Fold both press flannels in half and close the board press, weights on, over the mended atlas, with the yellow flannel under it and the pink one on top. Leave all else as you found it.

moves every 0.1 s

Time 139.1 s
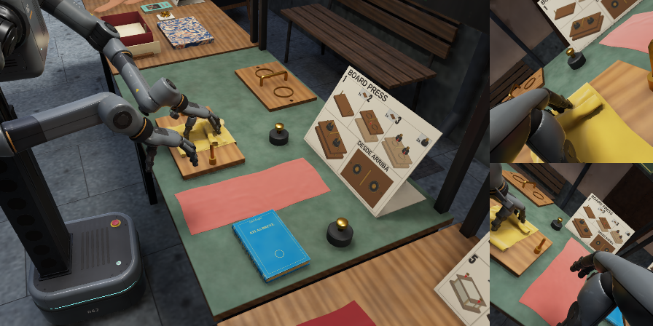C540 R448678462501600501591499542096t516488622i529606623m506607625r482607621e344628418 L461714543503600501408503460096t517512622i529393623m506389624r482393621e375646596

Lt501491503i500499500m500503500
Lt501493502i500501500m500503500
Lm500504500
Lt500495501
Lt500497500m500503501
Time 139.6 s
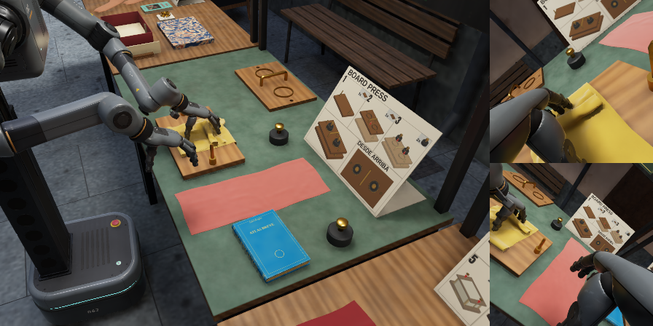C540 R448678462501600501591499542096t516488622i529606623m506607625r482607621e344628418 L461714543503600501408503460096t518509623i529394623m506392624r482393621e375646596

L501500500500500500500t500498500
L501501500t500498500
L500503501t500501500
L499502501t500503500
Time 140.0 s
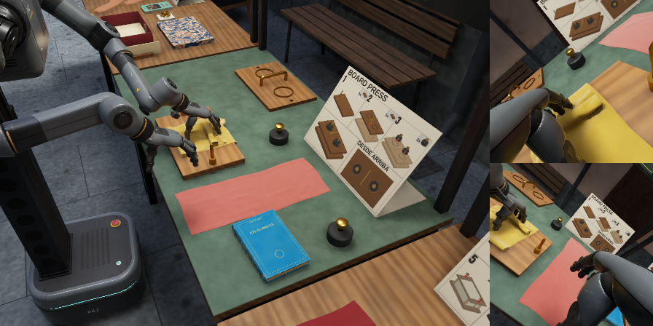C540 R448678462501600501591499542096t516488622i529606623m506607625r482607621e344628418 L462714543503600501408503460096t518508622i529394623m506393625r482393621e375646596

L500500502500499500500t499498501i500502501m500506500r500503500
L500498502t499502499i500501500m500503500r500501500
L501496501t499497500i500502501m500506500r500503500
L502495501t500498501i500504501m500503500r500504500
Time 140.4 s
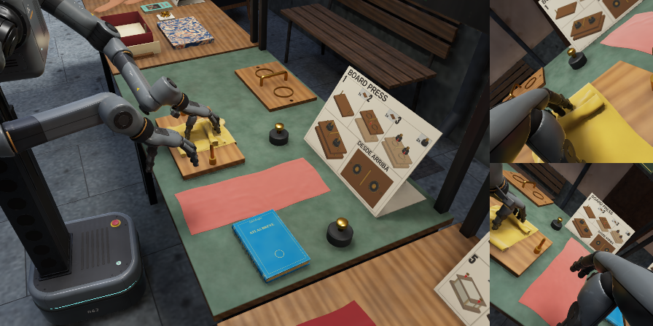C540 R448678462501600501591499542096t516488622i529606623m506607625r482607621e344628418 L462713544503600501409503459096t517509622i529395624m506397625r482395622e375646596

L503494501t500497502i500504501m500501500r500501500
L505496502500500501500t500493501i499507501m500504500r500503499
L506497502i499506500m500505500r500504499
L507498502500500500500t500491500i499510500m500511500r501510500
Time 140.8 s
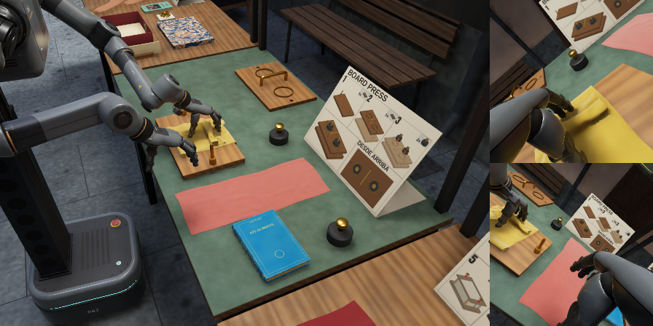C540 R448678462501600501591499542096t516488622i529606623m506607625r482607621e344628418 L464711544502600501409502459085t517504624i528403625m506402625r483400621e376645596

L507499503i499510500m500510500r501512500
L507500503i499512500m500512500r501513500
L507500503t500496498i499510500m500505500r501512500
L506501503t500492499i500504500m500505500r501510500
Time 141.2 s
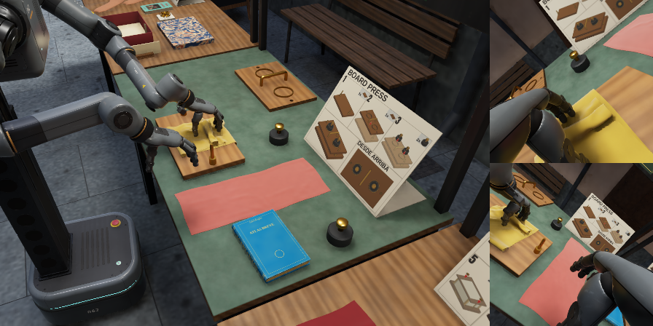C540 R448678462501600501591499542096t516488622i529606623m506607625r482607621e344628418 L467711546502600501409502459065t517497624i527416625m506415625r484414621e377644595

L504503502t500490500i500505500m500505500r500505500
L502504501t500496500m500505500r500503500
L500504500t500496500m500504500
L499503500t500499500i500501500m500501500
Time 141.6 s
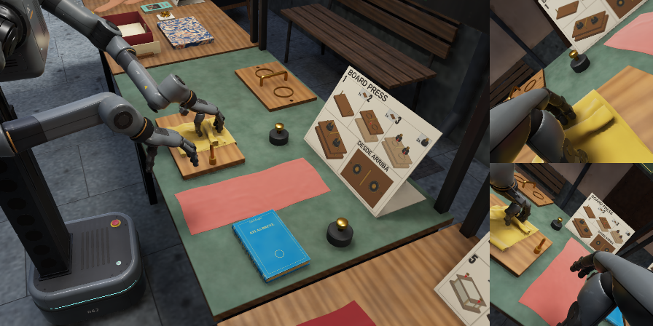C540 R448678462501600501591499542096t516488622i529606623m506607625r482607621e344628418 L468713546502600501409502459052t517489624i526421625m506420625r484420621e377644594

Lt500492499i500504499m500502499
L500501500t500498500i500501500m500501500
Lt500497500i500503500m500502500r500505500
Lt500502500i500498500m500500501r500501500
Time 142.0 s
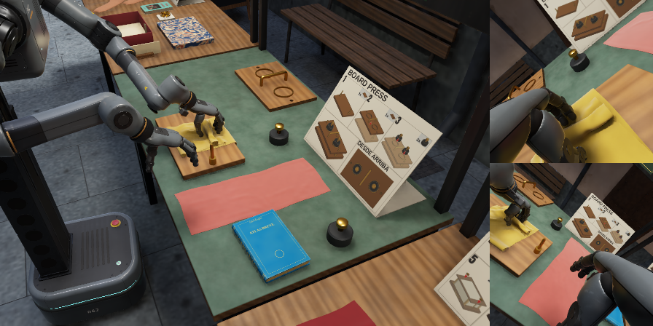C540 R448678462501600501591499542096t516488622i529606623m506607625r482607621e344628418 L468713546502600501409502459046t517484623i526423625m506421625r485421621e377644593

Lt500501500
Li500498500m500499500r500498500
L500501501
L500503501
L500504500
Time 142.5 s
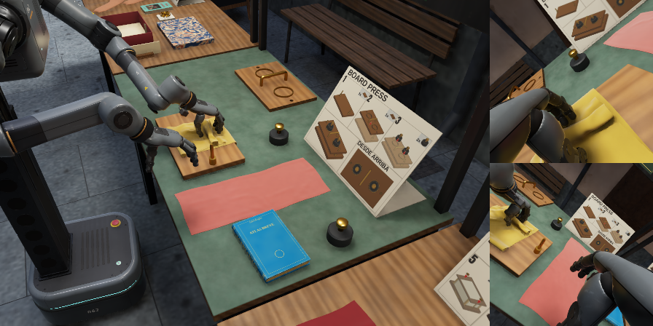C540 R448678462501600501591499542096t516488622i529606623m506607625r482607621e344628418 L468713546502600501409502459048t517485623i526421625m506421625r485421621e377644593

L500505500
hold
L500504501
hold
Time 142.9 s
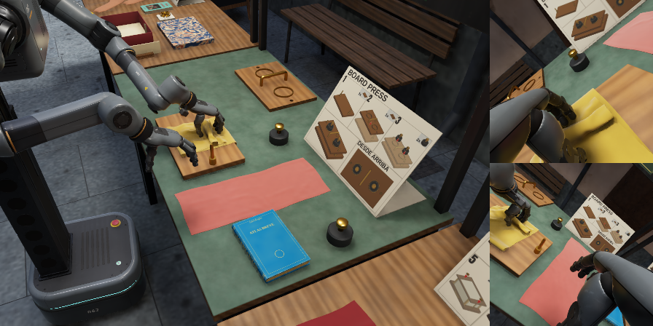C540 R448678462501600501591499542096t516488622i529606623m506607625r482607621e344628418 L468714546502600501409502459048t516485623i526421625m506421625r485421621e377644593

hold
Lt501503501i500497500m500497500r500497500
L501503501t501504501i500496500m500496500
L502503502t501505501i500495500m500495500r500496500
L502504502t501507500i500496500m500496500r500496500
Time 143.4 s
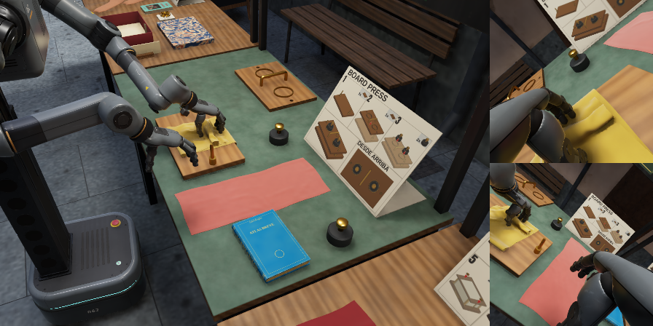C540 R448678462501600501591499542096t516488622i529606623m506607625r482607621e344628418 L469713546502600501409502459055t517488624i527417625m506417624r484418621e377644593

L502504502t501507500
L502504501t501509499i500496500m500496500r500496500
L502503501
L502503501t500510499i500495500m500494500r500495500
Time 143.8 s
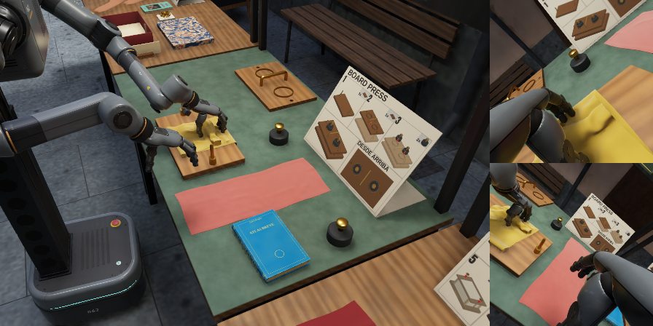C540 R448678462501600501591499542096t516488622i529606623m506607625r482607621e344628418 L470714547502600501409502459064t517494623i527414625m506414624r484414621e378643592

L502503501m500494500
L502503501t500510499i501493500m500491500r500495500
L502503501t500507500
L500503501t500509499i501491499m500490500r499494500
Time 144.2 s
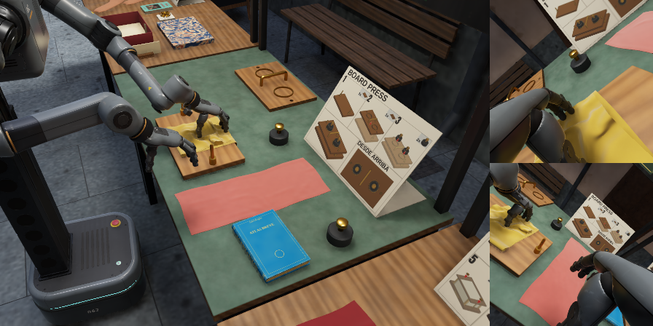C540 R448678462501600501591499542096t516488622i529606623m506607625r482607621e344628418 L471714547502600501409503459081t517504623i528407625m506407624r483408621e378643592

L498503500i501493499m500491500
L496504499t500506499i501492499m500489500r499494500
L496504499i500498501m500491500
L496503499t500506499i500498501m500490500r500495500
